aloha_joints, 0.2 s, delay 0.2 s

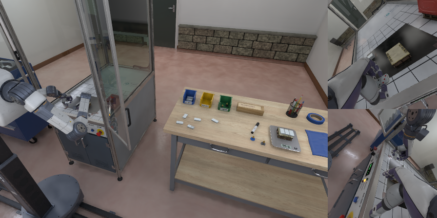R joints 11 35 -25 106 61 -71 -56, 458 -165 891, 15 -3 -99, 17 99 0, 96, tips 15 -12 123, 21 106 124, 4 106 125, -13 107 121, -28 105 102. L joints 29 20 -55 98 4 -78 59, 532 63 871, -1 0 -100, -100 -5 1, 13, tips 16 -25 108, 18 -61 109, 6 -45 63, -10 -43 56, -22 -41 51. Torso joints 821. Base. Camera -469 -1218 1860, 75 28 -60, 35 -94 0
[0.499, 0.354, -0.966, 1.703, 0.068, -1.360, 1.024, 0.14, 0.016, -0.025, 0.108, 0.018, -0.061, 0.109, 0.006, -0.045, 0.063, -0.010, -0.043, 0.056, -0.022, -0.041, 0.051, 0.201, 0.605, -0.432, 1.853, 1.061, -1.236, -0.973, 1.00, 0.015, -0.012, 0.123, 0.021, 0.106, 0.124, 0.004, 0.106, 0.125, -0.013, 0.107, 0.121, -0.028, 0.105, 0.102, 0.821, 0.000, 0.000, 0.000]

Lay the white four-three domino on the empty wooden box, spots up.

[0.681, 0.118, -0.978, 1.264, 0.079, -1.217, 0.997, 0.00, 0.015, -0.030, 0.105, 0.021, -0.046, 0.100, 0.006, -0.044, 0.063, -0.010, -0.043, 0.056, -0.021, -0.041, 0.051, 0.203, 0.605, -0.432, 1.853, 1.063, -1.239, -0.972, 1.00, 0.015, -0.012, 0.123, 0.021, 0.106, 0.124, 0.004, 0.107, 0.125, -0.013, 0.107, 0.121, -0.028, 0.105, 0.102, 0.821, 0.000, 0.000, 0.000]
